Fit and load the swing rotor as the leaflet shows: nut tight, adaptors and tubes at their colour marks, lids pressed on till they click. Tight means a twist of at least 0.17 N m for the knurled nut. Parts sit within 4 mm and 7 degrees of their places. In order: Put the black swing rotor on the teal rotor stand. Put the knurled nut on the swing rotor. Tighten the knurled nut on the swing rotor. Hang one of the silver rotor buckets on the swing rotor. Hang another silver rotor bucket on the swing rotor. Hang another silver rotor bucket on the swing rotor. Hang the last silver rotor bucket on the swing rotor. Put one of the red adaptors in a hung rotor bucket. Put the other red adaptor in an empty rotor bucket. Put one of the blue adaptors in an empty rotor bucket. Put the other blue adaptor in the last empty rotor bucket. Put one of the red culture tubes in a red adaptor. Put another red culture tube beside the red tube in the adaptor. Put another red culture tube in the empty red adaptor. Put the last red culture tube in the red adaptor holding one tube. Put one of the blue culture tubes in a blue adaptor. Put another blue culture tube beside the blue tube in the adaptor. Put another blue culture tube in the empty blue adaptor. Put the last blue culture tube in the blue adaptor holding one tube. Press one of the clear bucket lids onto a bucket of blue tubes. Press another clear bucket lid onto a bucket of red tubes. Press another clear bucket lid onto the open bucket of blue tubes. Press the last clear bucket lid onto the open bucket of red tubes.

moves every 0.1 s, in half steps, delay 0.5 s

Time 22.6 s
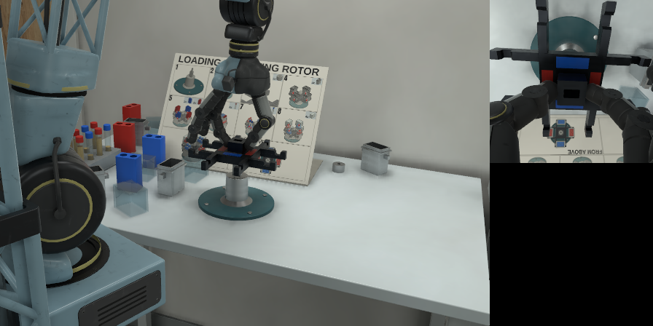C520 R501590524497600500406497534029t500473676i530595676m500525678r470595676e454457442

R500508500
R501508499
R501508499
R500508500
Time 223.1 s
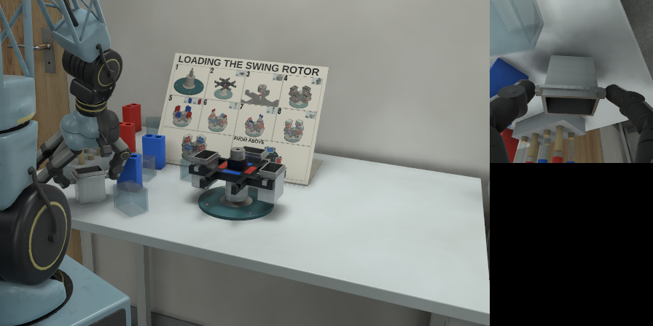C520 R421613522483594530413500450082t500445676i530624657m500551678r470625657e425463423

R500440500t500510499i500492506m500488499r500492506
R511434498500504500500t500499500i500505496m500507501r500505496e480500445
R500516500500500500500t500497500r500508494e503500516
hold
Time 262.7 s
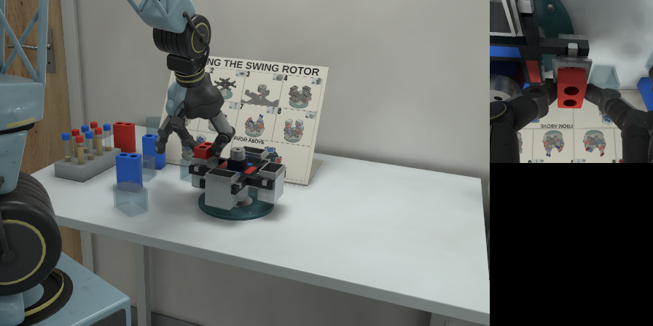C520 R483597532513592537408498538026t500473675i530597676m500523678r470608670e433463424

hold
R500502500
R501502499
R501504499
R500500500
R500498500
hold
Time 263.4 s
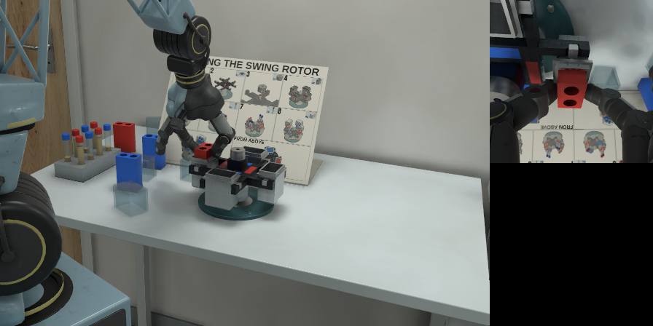C520 R483598532513592537408498538026t500473675i530597676m500523678r470608670e434463424

hold
hold
hold
Rt500506499i500499500
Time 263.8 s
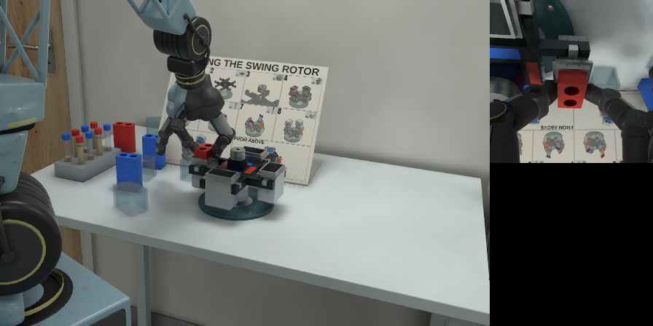C520 R483598532513592537408498538026t500474675i530597676m500523678r470608670e434463424

Rt500503500m500495499
Rt500499500i500501500m500501500
Ri500501500
Rm500501500
Rt500499500
Rt500498500m500502500
Rt500496500m500503500
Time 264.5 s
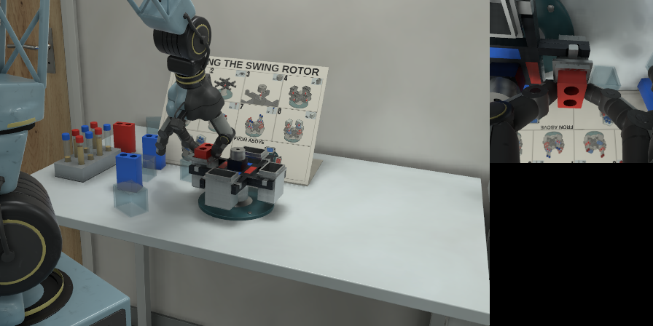C520 R483598532513592537408498538027t500473676i530596676m500523678r470608670e434463424

Rt500497500
Rt500499500i500508496m500503500r500505497
Ri500515491r500508494
Ri500519487r500511492
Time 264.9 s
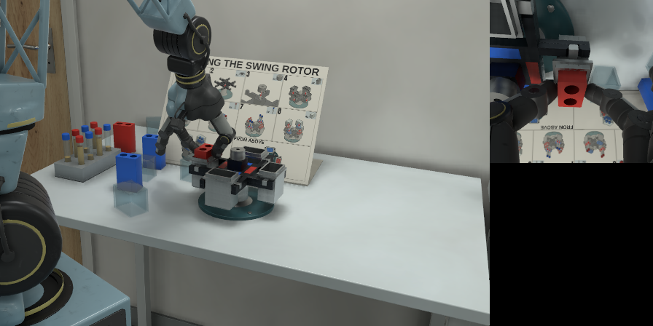C520 R483598532513592537408498538030t500472676i530597676m500525678r470608670e434463424

Ri500516488
Ri500513490r500506495
Ri500509493r500507494
Rr500506495
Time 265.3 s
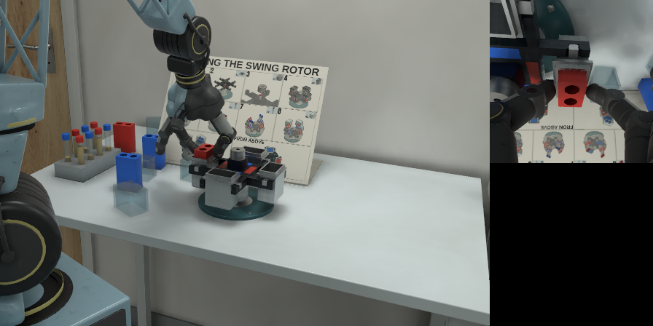C520 R483598532513592537408498538036t500469676i530604673m500528678r470611668e434463424

Rt500499500i500503498
Rr500502498
hold
hold
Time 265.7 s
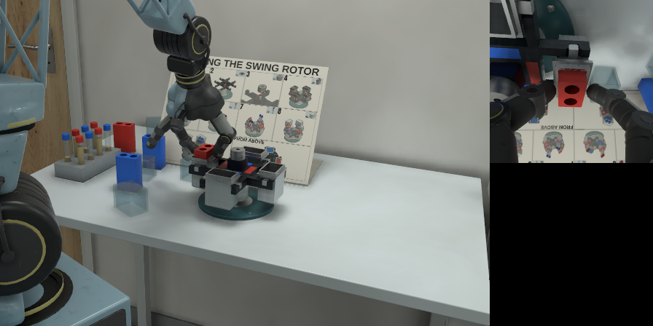C520 R483598532513592537408498538036t500469676i530622660m500529678r470620661e434463424

R500496500i500502498r500503497
R500492500
R500488500
R500488500
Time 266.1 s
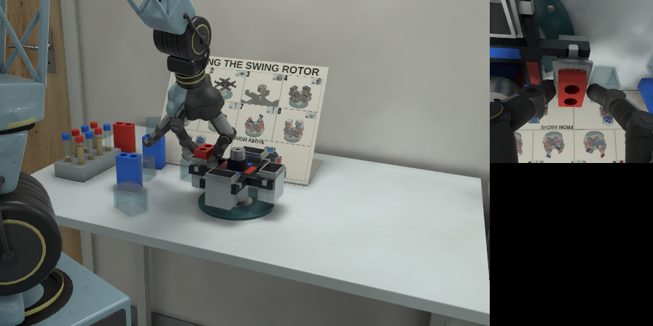C520 R483598532513592537408498538037t500469676i530623658m500529678r470623659e434463424

R500488500
R500488500
R500488500
R500488500
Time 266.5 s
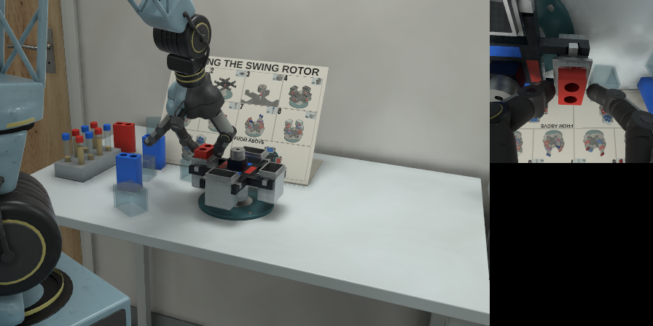C520 R483597532513592537407498538037t500468676i530623659m500529678r470622659e432463424

R500488500
R499490499
R499490499
R500488500
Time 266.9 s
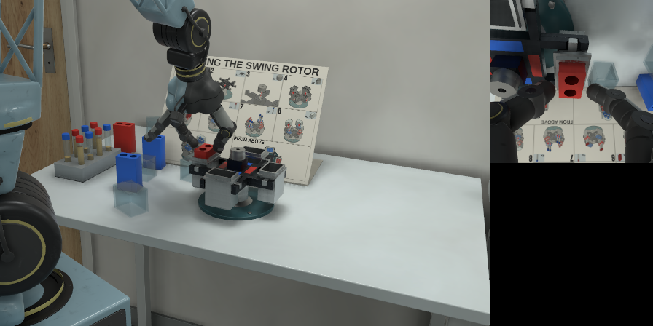C520 R483594532513592537408498538037t500468676i530623659m500529678r470622659e430463423

R500488500
R500488500
R501488499
R501490499
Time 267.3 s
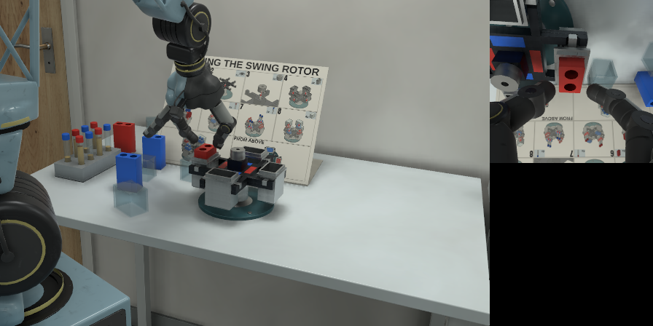C520 R482592532513592537407498538037t500468676i530623659m500529678r470622659e429463422

R500490500
R500490500
R500492500
R500496500
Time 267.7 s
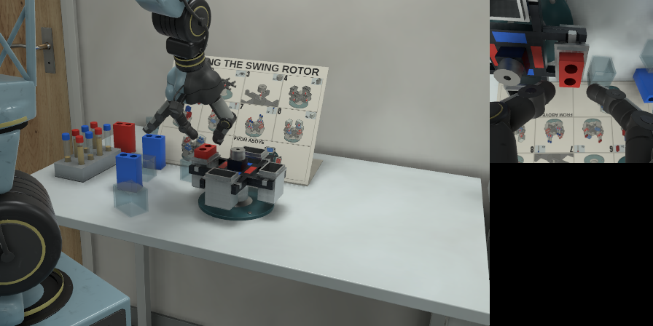C520 R483589532513592537408498538037t500468676i530623659m500529678r470622659e427463421

R500498500
hold
hold
R496496504t500498500m500502500
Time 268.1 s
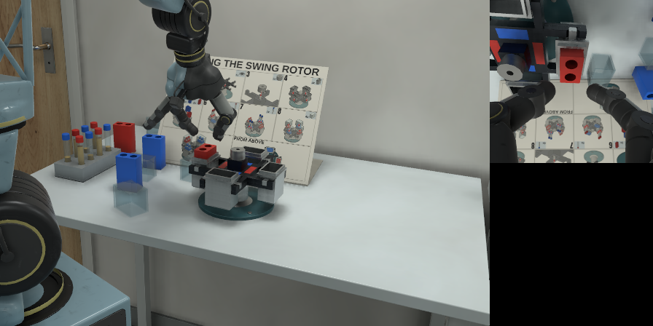C520 R483587532513592537407498538037t500468676i530623659m500529678r470622659e426463420

R490492509t500494500m500506500
R482488516t500491500m500509500
R476484521t500489500m500511500
R469484531499498501500t500490500m500510500
R460486542494498503500
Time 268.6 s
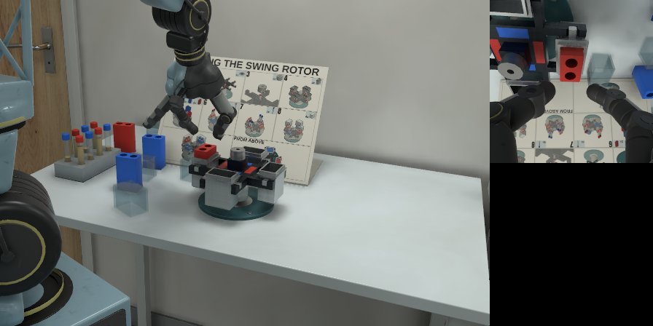C520 R482587532513592537408498538038t500468676i530623659m500529678r470622659e425463420

R453492553491496502500
R444494561490496504500
R442498564487494506500
R441502566486494505500
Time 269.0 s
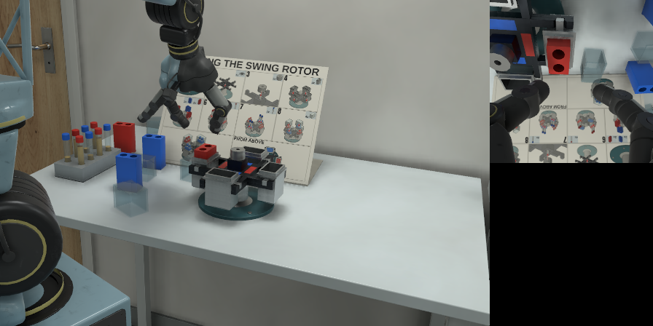C520 R477583537513592537407498538058t500458676i530623659m500540678r470622659e425463420

R441504569486492505500
R440504571486492505500
R441506569486494505500
R443506571486494505500
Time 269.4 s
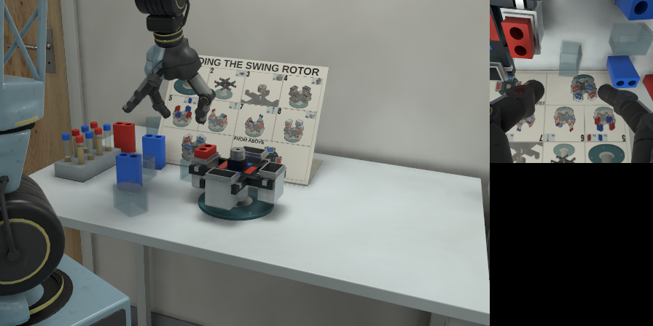C520 R466582549509595529406498535065t500455676i530623659m500543678r470622659e435464428

R440504571484492503500
R438502569484492503500
R440504568487494504500
R446508568487494504500
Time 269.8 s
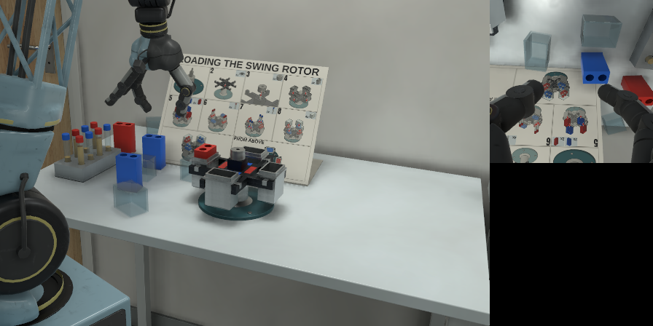C520 R453583563505598518405499530065t500455676i530623659m500543678r470622659e448469445

R448516565489496502500
R452524560493496501500e506548578
R457530547496498501500
R465534539
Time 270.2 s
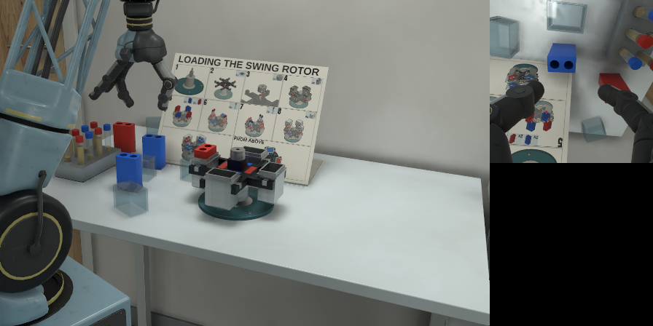C520 R440584578502600507403500525065t500455676i530623659m500543678r470623659e454478465

R471534534
R479530527
R483526520
R485522516
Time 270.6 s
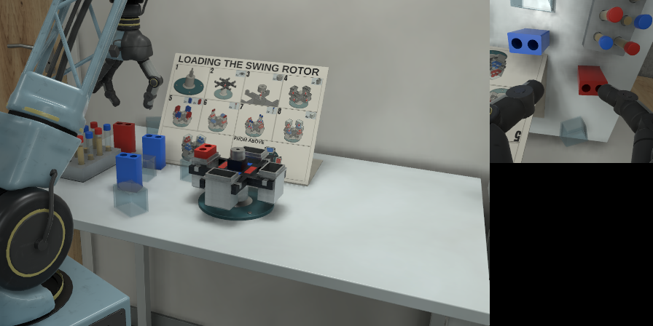C520 R429589591500600500403500523065t500455676i530623659m500543678r470623659e455489483

R489514512
R493508507
R497504503
hold
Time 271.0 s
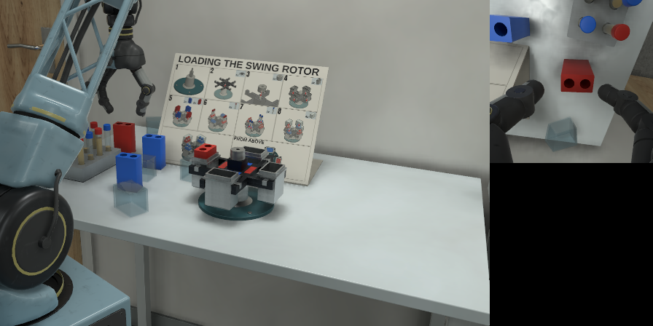C520 R424596597500600499403500523065t500455676i530623659m500543678r470623659e454494490

hold
hold
R500500500
R500504500
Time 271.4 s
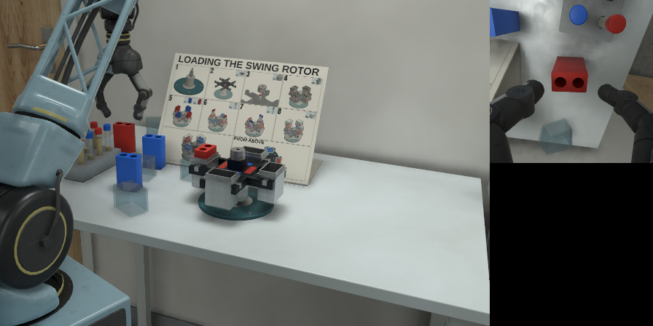C520 R422598599500600500403500523065t500455676i530623659m500543678r470623659e453496492

R503508500
R503510500
R503510500
R500510500
R501510499
R501510499
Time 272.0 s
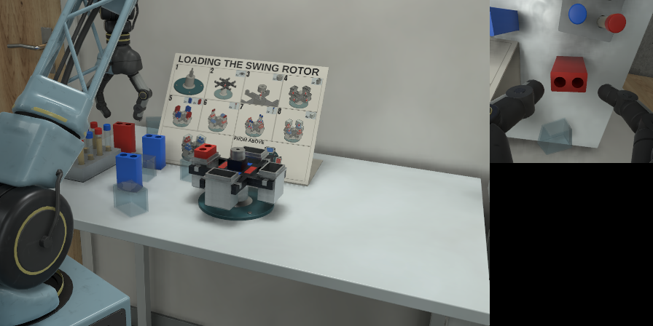C520 R422598599500600500403500523065t500455676i530623659m500543678r470623659e453496493

R503510500
R501512501
R500512500
R500512500
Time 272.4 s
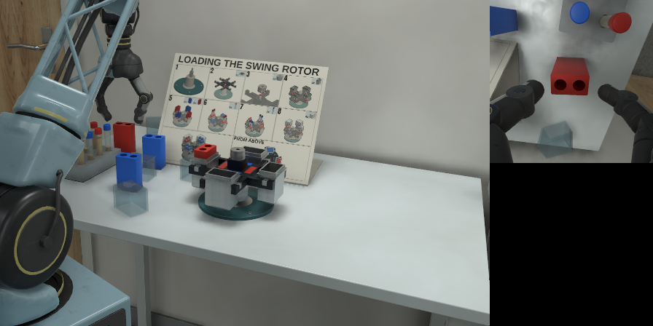C520 R423601599500600500403500523065t500455676i530623659m500543678r470623659e453497493

R501512499
R501512499
R501510499
R501508501
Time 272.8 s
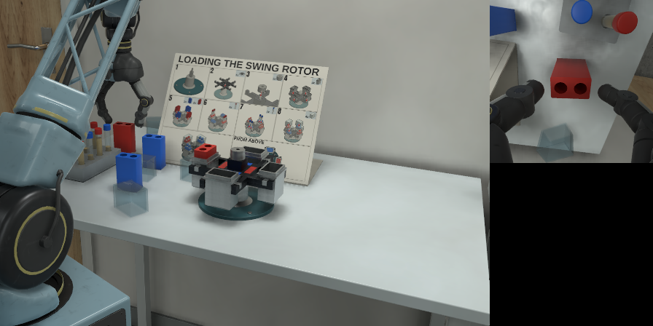C520 R423603599500600500403500523065t500455676i530623659m500543678r470623659e454497494

hold
hold
hold
Rt500503500i500502498m500497500r500502498
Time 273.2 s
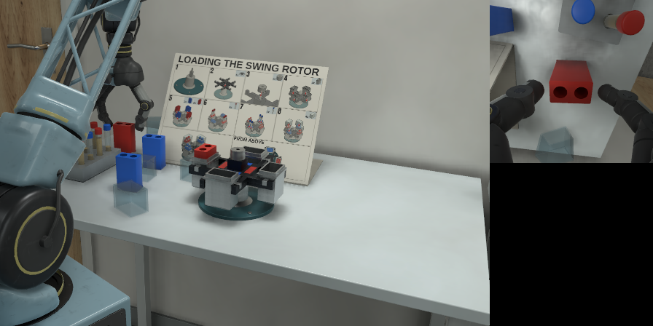C520 R423606599500600500403500523065t500455676i530623659m500543678r470623659e454498495

Rt500506500m500493500
Rt500510500m500490500
Rt500501500m500498500
Rt500505499i500501499m500494498r500502498
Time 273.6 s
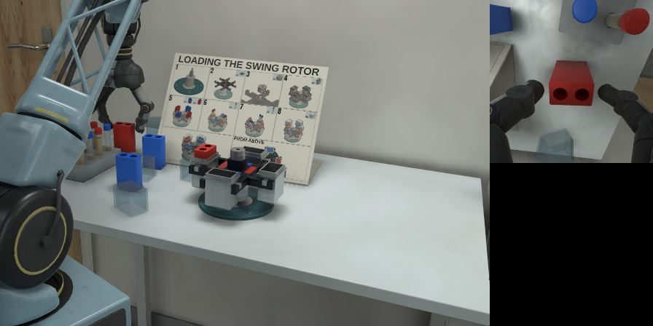C520 R423607599500600500403500523065t500455676i530623659m500543678r470622659e454498495

Rt500502500i500503498m500497500r500503497
Rt500505500m500495500
Rt500504500m500501500
Rt500501500i500501499m500497499
Rt500504499i500496504m500492498r500501499
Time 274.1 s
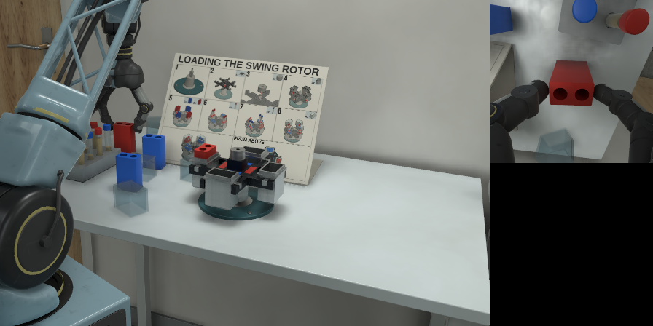C520 R423607599500600500403500523053t500460676i530622659m500536678r470621660e454498495

Rt500506498i500493506m500486497r500496503
Ri500493506m500488497r500493505
Rt500508498i500492506m500488497r500493506
Ri500492506r500496503
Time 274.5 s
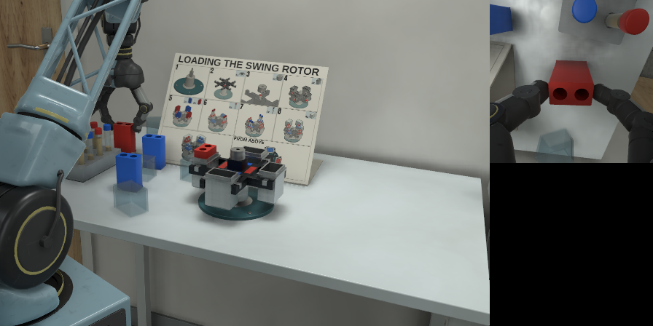C520 R423607599500600500403500523049t500463676i530624657m500535678r470621661e454498495

Ri500492506r500498501
Ri500492505r500498501
R500492497i500492505r500497502
R500482497i500493504r500495503
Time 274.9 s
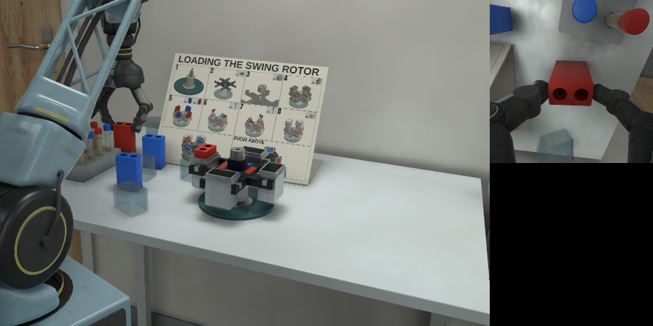C520 R423607599500600500403500523046t500463675i530618663m500533678r470612667e454498495

R499470499i500493504
R500458500
R500446497i500495503r500497501
R505436493
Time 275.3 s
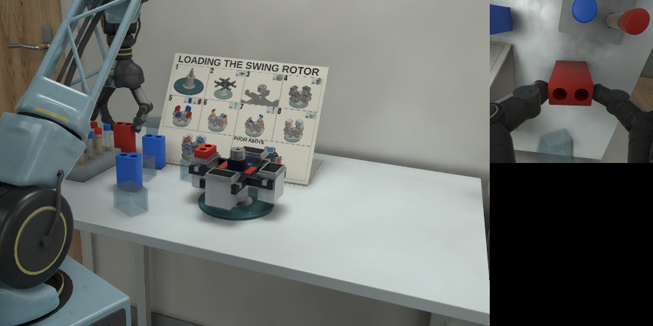C520 R423607599500600500403500523046t500463675i530608670m500533678r470608670e454498495

R508428488500502500500i500497501r500497501
R514426477500506500500i500499500r500495502
R523428460500512500500i500499500r500494503
R534436445499516501500i500497501r500494502
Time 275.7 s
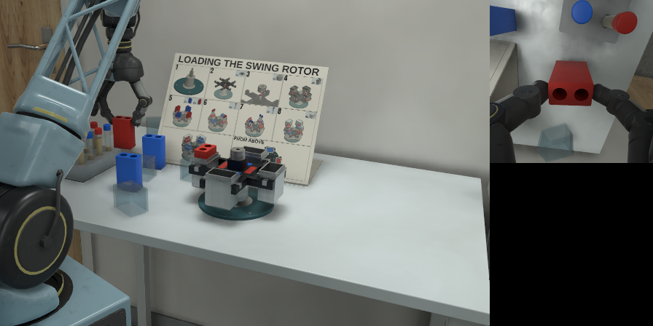C520 R423599599500600500403500523046t500463675i530601674m500533678r470604672e453496492

R539448435499518501500
R540454431500518500500
R540456428499520499500
R546460429497522500500
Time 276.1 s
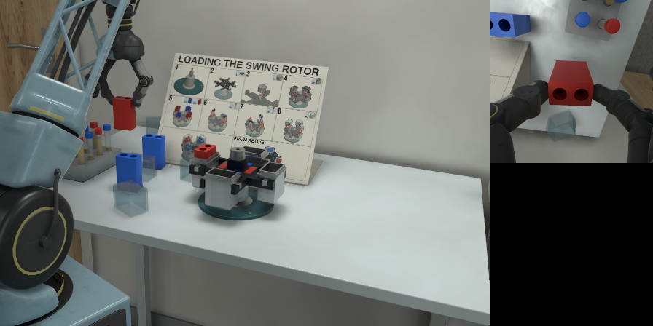C520 R425584595500600501403500526046t500463675i530598675m500533678r470599674e452488483

R552468435497526500500
R560476441499532501500
R561486448499534501500
R565494452497534500500
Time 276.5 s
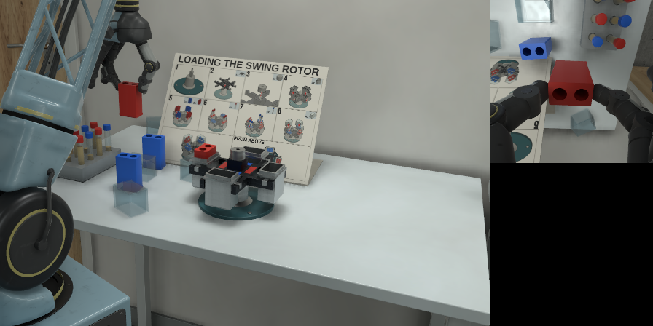C520 R434573581500600501408500538046t500463675i530595676m500533678r470594676e451478467

R565498455497534500500
R563498457499534499500
R563498457499534499500
R562498458500534500500
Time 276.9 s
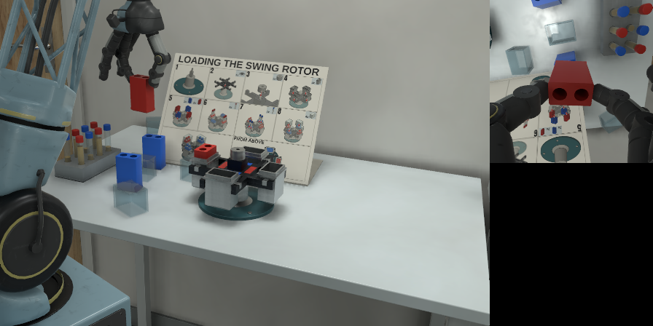C520 R445567568500600501418499557046t500463675i530595676m500533678r470594676e448472453

R563498457500534500500
R563498457499534499500
R562498458497534500500
R562498458499534501500
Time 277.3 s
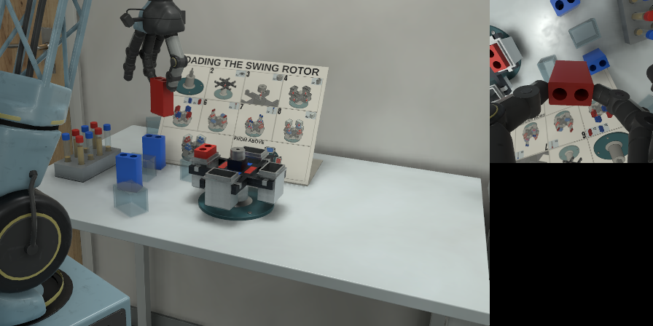C520 R459567558500600500435500576046t500463675i530595676m500533678r470594676e447469445

R563500454500534500500
R563500454499534499500
R562498455499534499500
R562500458499534499500
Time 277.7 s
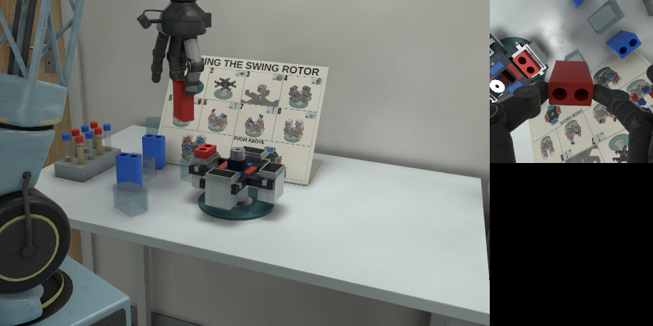C520 R472566549500600500457500590046t500463675i530595676m500533678r470594676e445467440

R563500457500534500500
R563500457500534500500
R562500455499534499500
R557504456499532499500
